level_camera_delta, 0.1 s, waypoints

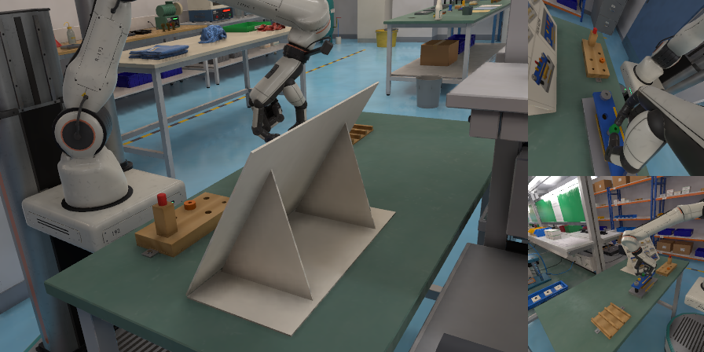R 23 376 1152, 17 98 3, -95 17 -24, 7, tips 24 44 155, 26 82 156, 9 64 89, -14 61 79, -31 60 72. Base. Camera 465, -3 37 93, 100 7 0

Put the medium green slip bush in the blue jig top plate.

R503502501497500514493t500504499i500496498m500500500r500500500l500500500
